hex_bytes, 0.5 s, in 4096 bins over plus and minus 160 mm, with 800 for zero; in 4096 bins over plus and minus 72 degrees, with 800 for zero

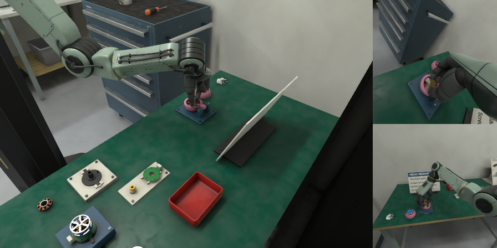R 31 509 730, 0 100 0, 26 0 96, 26, tips 19 34 148, 31 79 150, 8 78 150, -13 49 79. Base. Camera 569, 0 66 75, 100 -1 0

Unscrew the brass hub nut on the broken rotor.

7978F87F7800800800E25800800800800800800800800800800800800800800800
